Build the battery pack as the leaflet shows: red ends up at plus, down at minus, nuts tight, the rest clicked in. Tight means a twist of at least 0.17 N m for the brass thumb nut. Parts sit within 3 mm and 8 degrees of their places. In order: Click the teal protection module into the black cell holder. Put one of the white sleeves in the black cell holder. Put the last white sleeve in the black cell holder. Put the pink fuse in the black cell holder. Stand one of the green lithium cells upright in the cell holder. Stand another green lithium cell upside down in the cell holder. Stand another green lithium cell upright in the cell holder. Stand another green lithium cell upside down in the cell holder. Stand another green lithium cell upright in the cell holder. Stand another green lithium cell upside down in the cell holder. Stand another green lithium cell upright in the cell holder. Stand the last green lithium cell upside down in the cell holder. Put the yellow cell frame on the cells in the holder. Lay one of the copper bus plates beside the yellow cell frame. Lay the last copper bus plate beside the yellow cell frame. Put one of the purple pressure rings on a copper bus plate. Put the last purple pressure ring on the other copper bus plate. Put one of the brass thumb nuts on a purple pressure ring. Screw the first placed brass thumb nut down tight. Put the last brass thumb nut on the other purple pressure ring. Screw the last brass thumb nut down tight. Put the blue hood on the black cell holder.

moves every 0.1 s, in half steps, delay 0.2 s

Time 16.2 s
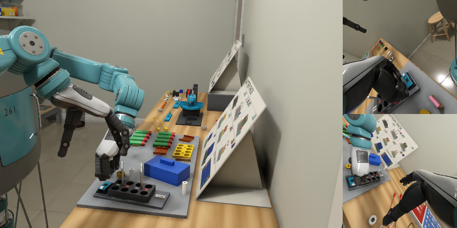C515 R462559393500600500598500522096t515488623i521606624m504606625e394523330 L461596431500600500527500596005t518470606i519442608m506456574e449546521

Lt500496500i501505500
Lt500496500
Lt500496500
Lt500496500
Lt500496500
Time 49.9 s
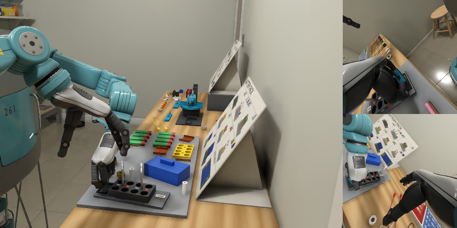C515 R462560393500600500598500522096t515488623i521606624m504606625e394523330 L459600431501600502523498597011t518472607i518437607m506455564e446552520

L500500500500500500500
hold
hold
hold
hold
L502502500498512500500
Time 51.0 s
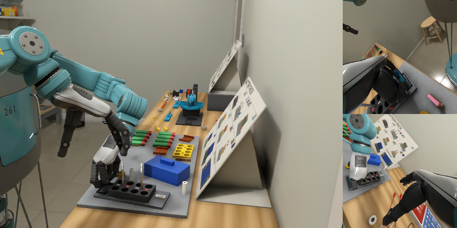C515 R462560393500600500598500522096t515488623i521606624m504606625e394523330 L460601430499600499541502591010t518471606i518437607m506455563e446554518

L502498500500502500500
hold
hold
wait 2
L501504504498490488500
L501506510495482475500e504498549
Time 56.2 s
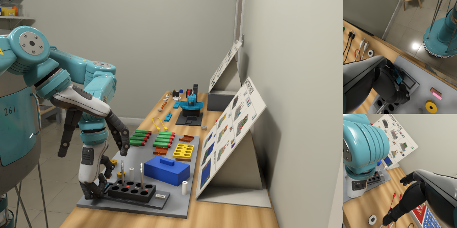C515 R462559393500600500598500522096t515488623i521606624m504606625e394523330 L460600429533580549527442577020t516477606i517429608m506454575e443541492

Li499501498m500501500
hold
Lm500502500
hold
hold
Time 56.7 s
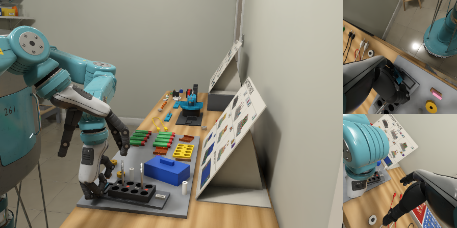C515 R462559393500600500598500522096t515488623i521606624m504606625e394523330 L460600429533580549527442577019t516477606i517430607m506455575e443541492

Lm499501499
L502500502498500500500
L503502508488500502500i498499500
L504504515475500507500
L505504521468500510500
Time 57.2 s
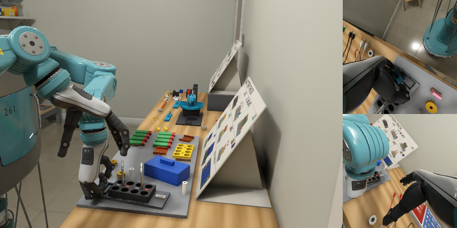C515 R462560393500600500598500522096t515488623i521606624m504606625e394523330 L460600429533581549527442577018t516477606i517431607m506457574e444541493

L505506521468500510500i498498499
L506506519468500510500
L504506515466500510500
L504506513467500508500m500500499
L503508510469500508500
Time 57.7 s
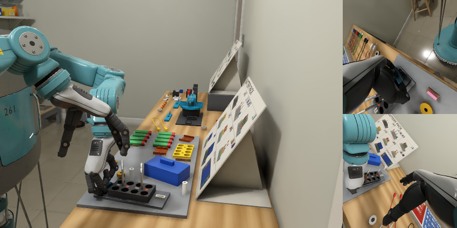C515 R462560393500600500598500522096t515488623i521606624m504606625e394523330 L461602432527593526530466589018t516477606i517430607m506457574e447547510

L503508510468500510500
L503508510470500510500t500503500i498496500
L503506510481500506500
L501502508t500503500i498496500
L501500508498500500500t500503500i498495499m500500501
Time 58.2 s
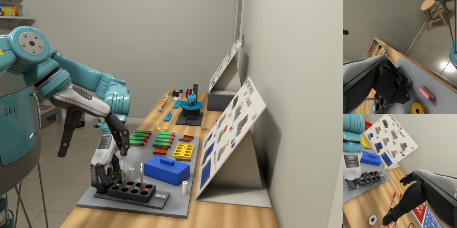C515 R462560393500600500598500522096t515488623i521606624m504606625e394523330 L461603434519598498532495595020t516477606i517428607m506457574e445557526

L501500508i498495499
L501500508t499504500i497493499
L501498506t499504501i497494500
L499498506502500502500t499505504i497493504m500500499
L499498504501500504500t500503502i497495503
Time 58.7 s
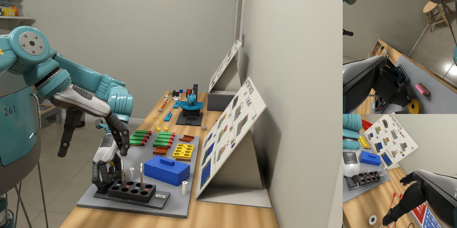C515 R462559393500600500598500522096t515488623i521606624m504606625e394523330 L462603436519598495532499595028t516482606i516422607m506456575e444558529

L502498502503500504500t499504506i497494507
L502498502506500503500t500503504m500501499
L502496502506500503500t500504507i500497508
L502498502506500503500t500502503i500501504
L502500502508500503500t500505507i501497508m500500501
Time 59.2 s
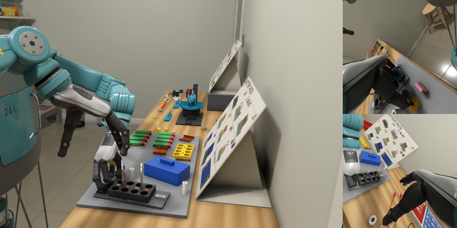C515 R462559393500600500598500522096t515488623i521606624m504606625e394523330 L462603437516599497532498595039t515489613i514413614m506456574e444557529

L502502502508500503500t500503505i501497507
Li502496506
L502510502
hold
Lt500501500i502495499
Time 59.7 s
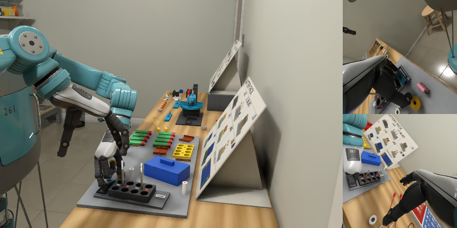C515 R462559393500600500598500522096t515488623i521606624m504606625e394523330 L462600438514599500532496595043t515494621i514413624m506457574e445555527

Lt499501501
Lt501501500
Lt499502500i501495499
L500514502504500501500t503503500i501494499
Lt502503500i501495498
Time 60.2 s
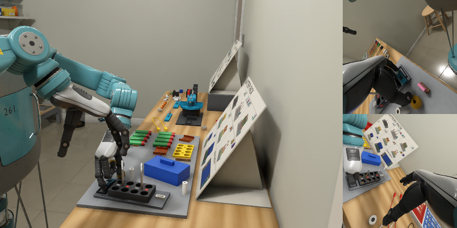C515 R462560393500600500598500522096t515488623i521606624m504606625e394523330 L462600438514599500532495595043t516493621i515413624m506457575e445555527

Lt501503500i501495499
Li501495499
Lt499503500
Lt499502499
L498508502t498502499
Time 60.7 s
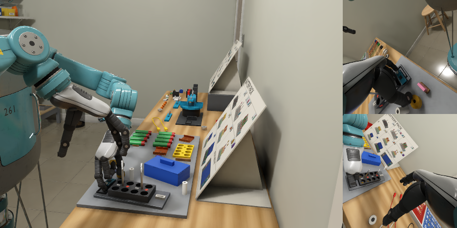C515 R462559393500600500598500522096t515488623i521606624m504606625e394523330 L462600438513599501532495595043t516493621i515412622m506457575e445555527

L498500500t496500499i500495500
L499496496t496498499
L499494492504500502500t499499500i500497500
L499498492506498503500t503499499i500505498
L497502490507496505500t503496499i500509500m500500499
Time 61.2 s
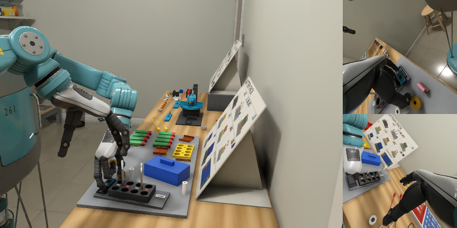C515 R462560393500600500598500522096t515488623i521606624m504606625e394523330 L462600438513599502532494595046t512493620i515407622m506457575e445554527

L497506492507494507500t502499497i499505497m500499500
L499506492507494509500t501496498i500506499
L499508494505494507500t501490499i501512499m500500498
L499508496503496504500t500498494i500503493m500501500
L498510498503496504500t500500492
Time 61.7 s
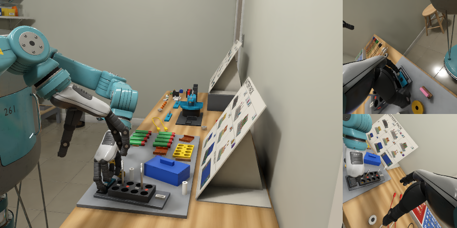C515 R462559393500600500598500522096t515488623i521606624m504606625e394523330 L461601436508599508529490595039t515490617i515415620m506456574e446553522

L498510498501498504500i500498492m500500501
L498508498501498504500t500499500i500501499
L500504498t500491500i501510498m500500497
Lt500499500i500502500m500499500
Lt500496498i500504498m500500498
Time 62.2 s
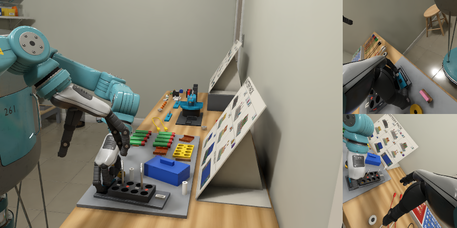C515 R462559393500600500598500522096t515488623i521606624m504606625e394523330 L460603435503599510526489596033t515486610i515420611m506457574e446554520

Lt501493498i501506498m500500497
Li501507498
Lt501495498i501504497m500500497
Lt501496496i501503496m500500497
Lt500501498i500502497m500500497
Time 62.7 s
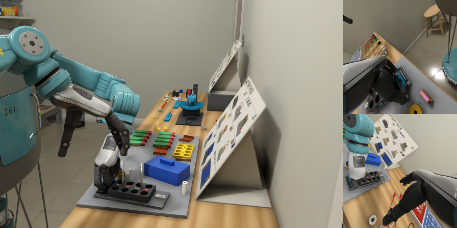C515 R462559393500600500598500522096t515488623i521606624m504606625e394523330 L460603435503599510526489596019t516477609i517430609m506456570e446554519

Lt500499498i500501499m500500497
L497500494500496500500i500500501m500500497
L496500487502492502500m500500499e503494492
L494502485502492502500m500500501
L498504488502492502500m500500503
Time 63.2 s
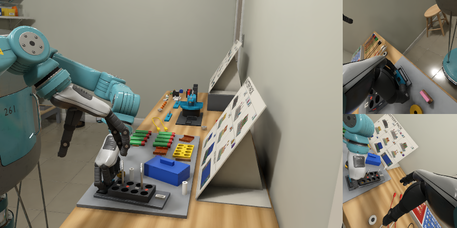C515 R462559393500600500598500522096t515488623i521606624m504606625e394523330 L460603434503599510525489596016t517475606i517432607m506456566e446554519

Lm500500504
Lt501500500m500500502
L500500502t500503502i499498501m500500502
L499500504t499508504i499492503m500500504
L499500506t498512505i498488504m500500505
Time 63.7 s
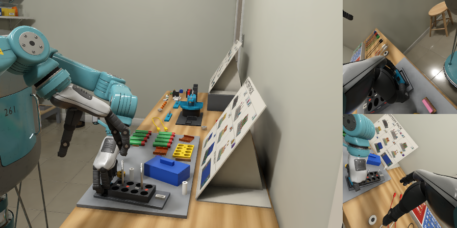C515 R462559393500600500598500522096t515488623i521606624m504606625e394523330 L459603432501599512520488597016t517474606i517431607m506456569e446553517

L499498506t499510503i499489503
L499500506i498489503
L499500504i499490502
L499498504i499490502
L499496504i499490502
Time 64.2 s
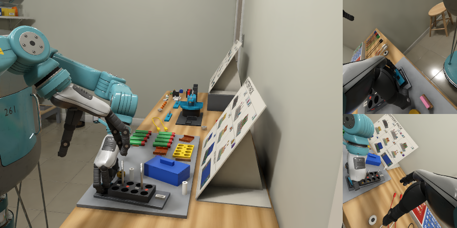C515 R462559393500600500598500522096t515488623i521606624m504606625e394523330 L460603434501599512520489597032t516487611i516424611m506456574e446553519

L498496502
L498496500i499493501
hold
hold
Li499498500
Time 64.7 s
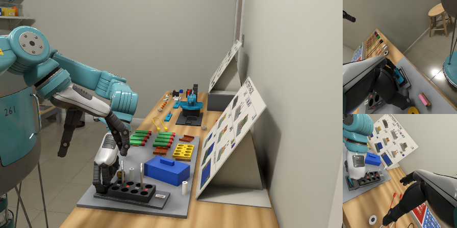C515 R462559393500600500598500522096t515488623i521606624m504606625e394523330 L459602435500599511520489597037t516488611i515416613m506456574e446553520

Li499499500
Li500500499
Li500501500
hold
Li500502500
Li501503500
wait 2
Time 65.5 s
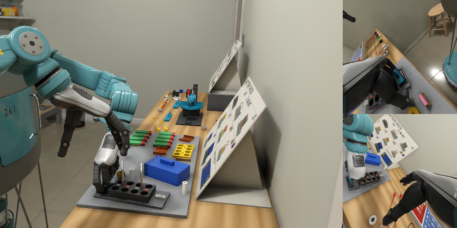C515 R462559393500600500598500522096t515488623i521606624m504606625e394523330 L459602435500599512520488597036t516488611i514416612m506456574e446553520

hold
hold
L500496500t500502503i500498503
L498492500t500503504i500497504
L498490500t500504506i500496506
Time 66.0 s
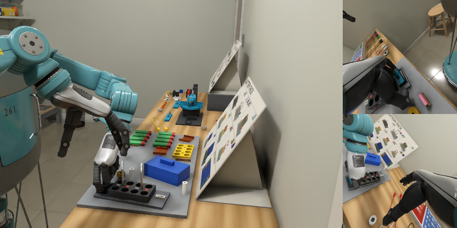C515 R462559393500600500598500522096t515488623i521606624m504606625e394523330 L459602435501599512520488597035t516488611i515418612m506456574e446553520

L498490500t500502504i500499503
L500490498t500504507i500496507
L500490498t500501503i500498503
L498494498t500504505i500496505
L498498498i500497503
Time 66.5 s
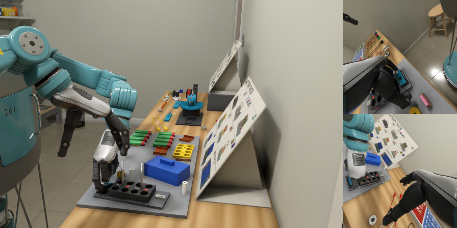C515 R462559393500600500598500522096t515488623i521606624m504606625e394523330 L459599434501599512520488597044t516493620i515412622m506456574e447552520

L499502494t500502503
L499502492t502502502i500500501
hold
Lt499501500
hold
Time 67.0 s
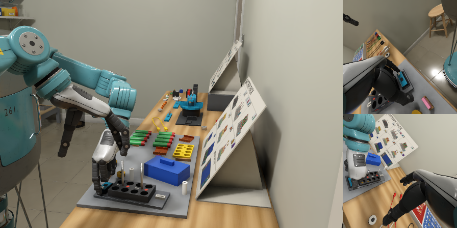C515 R462560393500600500598500522096t515488623i521606624m504606625e394523330 L459599433500599512520488597050t517497624i515409625m506456574e447552519

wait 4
L500498500
L500494502
L502494502
L501498504
L501500504
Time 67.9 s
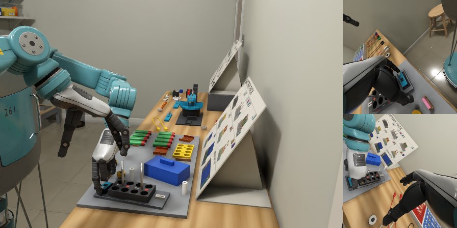C515 R462560393500600500598500522096t515488623i521606624m504606625e394523330 L459598433501599512520488597050t515498624i515409625m506456574e447552519

hold
L502500502
L502500502
hold
hold
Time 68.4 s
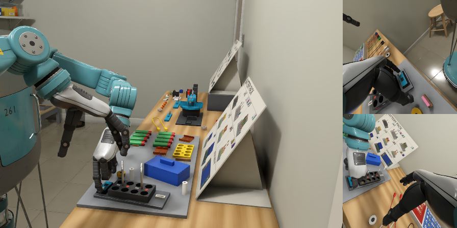C515 R462560393500600500598500522096t515488623i521606624m504606625e394523330 L459598434501599512520488597050t515498624i515409625m506456574e447551520

hold
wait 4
L501492496496502499500
L503486492492504501500
L509486489486508502500
L514492488482510502500
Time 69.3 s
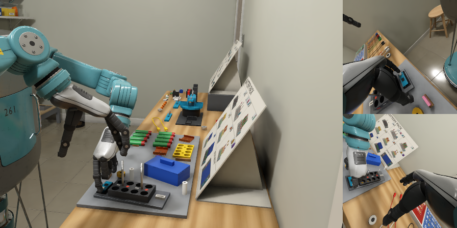C515 R462560393500600500598500522096t515488623i521606624m504606625e394523330 L459597434501600510521490597050t515498624i515409625m506456574e447551520

L511496491486508500500
hold
hold
Lt500499499i500503497
Lt500495494i500505494
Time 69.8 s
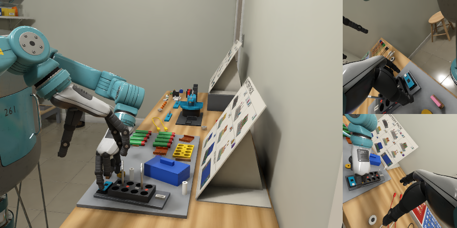C515 R462560393500600500598500522096t515488623i521606624m504606625e394523330 L462595431500600500527500596050t515498624i515409625m506456574e446553520

Lt500494493i500505493
Lt500496493i500504492
Lt500495491i500504492
Lt500495491i500504492
Lt500494492i500504493
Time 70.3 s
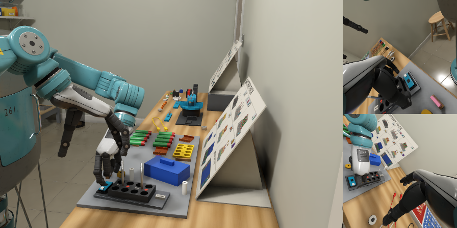C515 R462559393500600500598500522096t515488623i521606624m504606625e394523330 L462595431500600500527500596039t515491617i515417616m506456574e446553520

Lt501495495i501504496
Lt501496497i501504498
Lt501496499i501504500
Lt500495500i500505500
Li500505500
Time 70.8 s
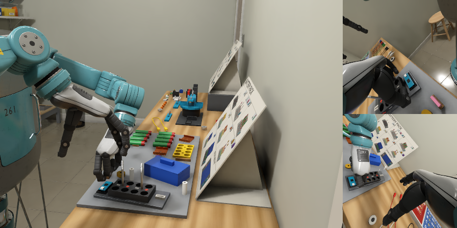C515 R462560393500600500598500522096t515488623i521606624m504606625e394523330 L462595431500600500527500596027t516483607i516424608m506456574e446553520

Lt500497500i500505500
Lt501498500i501505500
Li501505500
Lt501498500i501505500
Lt500497500i500505500
